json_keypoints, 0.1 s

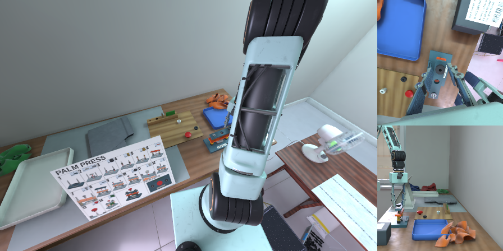R 398 -225 151, -1 1 -100, -78 -62 0, 44. Base. Camera -6 119 736, 62 -13 -78, -21 -98 0
{"arm": {"points": [399.3, -225.6, 271.3, 423.5, -204.7, 151.2, 373.2, -244.6, 151.3]}, "base": [0.0, 0.0, 0.000]}

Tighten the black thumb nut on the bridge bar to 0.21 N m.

{"arm": {"points": [399.2, -225.6, 271.2, 407.8, -217.2, 151.2, 388.8, -232.2, 151.3]}}
